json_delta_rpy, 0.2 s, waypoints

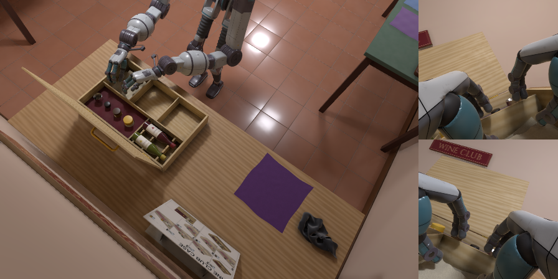R 836 -98 893, 64 30 -71, 73 6 68, 42, tips 21 27 153, 30 89 155, 6 89 155. L 841 -3 895, 62 -33 -71, -73 10 -68, 45, tips 21 -26 153, 30 -91 154, 6 -91 154. Base. Camera 1341 774 2197, -37 -17 -91, -58 81 8

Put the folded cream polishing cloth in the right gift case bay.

{"right": {"position": {"x": 11.5, "y": 0.0, "z": 4.1}, "grip": 0.47, "thumb": {"thumb_x": -0.1, "thumb_y": -8.6, "thumb_z": 0.0}, "index": {"index_x": 0.0, "index_y": 8.7, "index_z": 0.0}, "middle": {"middle_x": -0.3, "middle_y": 9.1, "middle_z": 0.0}}, "left": {"position": {"x": 10.8, "y": -0.8, "z": 4.1}, "rotation": {"roll": 0.0, "pitch": -0.8, "yaw": 0.0}, "grip": 0.50, "thumb": {"thumb_x": -0.1, "thumb_y": 9.1, "thumb_z": 0.0}, "index": {"index_x": 0.0, "index_y": -8.9, "index_z": 0.0}, "middle": {"middle_x": 0.0, "middle_y": -8.9, "middle_z": 0.0}}, "base": {"forward": 0.1, "left": -0.2, "turn_left": 0.0}}
